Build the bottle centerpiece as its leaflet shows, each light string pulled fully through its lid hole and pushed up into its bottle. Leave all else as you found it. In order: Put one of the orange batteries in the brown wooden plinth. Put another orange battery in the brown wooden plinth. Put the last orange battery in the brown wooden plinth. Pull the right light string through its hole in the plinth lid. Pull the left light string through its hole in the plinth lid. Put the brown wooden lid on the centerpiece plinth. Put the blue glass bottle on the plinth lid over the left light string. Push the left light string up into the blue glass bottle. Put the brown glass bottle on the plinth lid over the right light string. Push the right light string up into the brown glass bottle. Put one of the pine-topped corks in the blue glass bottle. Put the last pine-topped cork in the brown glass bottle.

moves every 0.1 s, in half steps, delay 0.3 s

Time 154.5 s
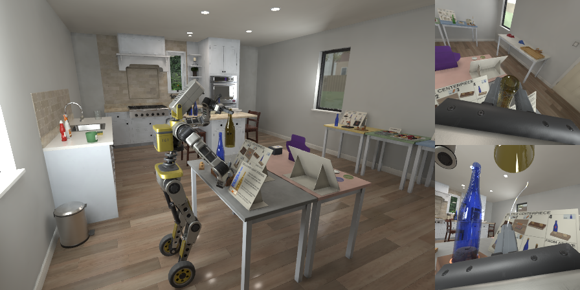C515 R523653676535456583583473451000e503628578 L527554671591534475473500404028e469579741

R490480502 L520520492
R495472502 L511530496
R500468500502496505500 L499534502
R504470500507492514500 L489532504
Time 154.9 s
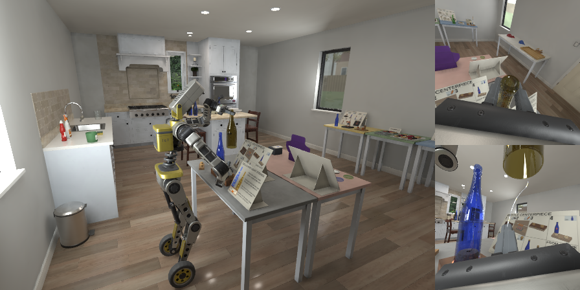C515 R521650676535456583583473451000e503627576 L531557669591534475473500404028e469581740

R505476498508488520500 L487526505e494522504
R505478498510488525500 L484524506
R505478498510488525500 L484522506502500501500
R505482498508490520500 L487518505
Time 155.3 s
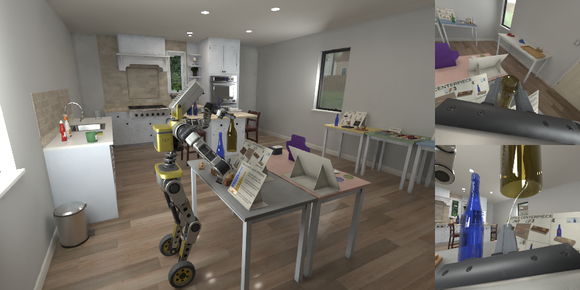C515 R522644676535456583586480453000e504624574 L530563670591534475473500404028e468585742

R504488497505492513500 L490512502
R501494498503496508500 L495506502
hold
hold
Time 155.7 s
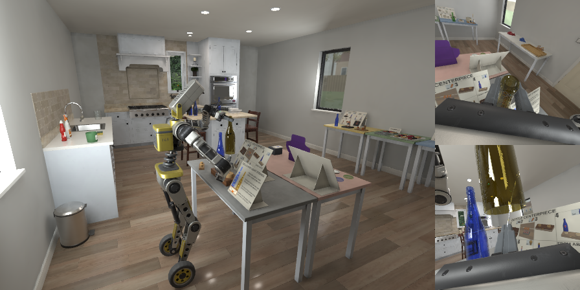C515 R523640676535456583592498460000e505621573 L527568671590535475473500404028e467589743

hold
R500496500
R500492500
R500488500
R500488500
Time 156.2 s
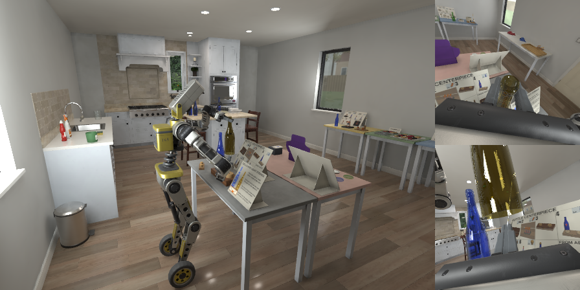C515 R523640676535456583592500461000e505621572 L527569671590535475473500404028e466590744

R500488500
R500488500
R500488500
R500488500 L498496499
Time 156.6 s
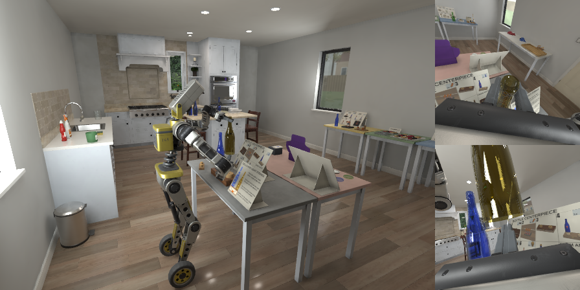C515 R523637676535456583592500461000e505620571 L527569671590535475473500404028e466590744

R500484500 L498492499
R500500500 L498498499
hold
hold
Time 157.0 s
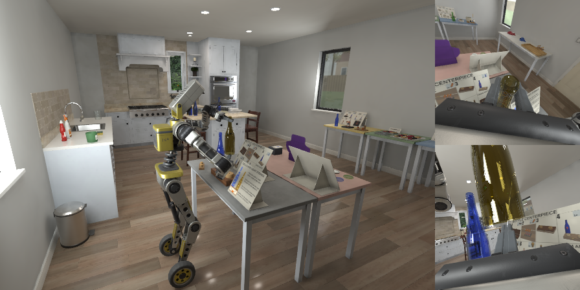C515 R523636676535458583592500461000e505619570 L527568671590535475473500404028e466589744

hold
hold
hold
hold
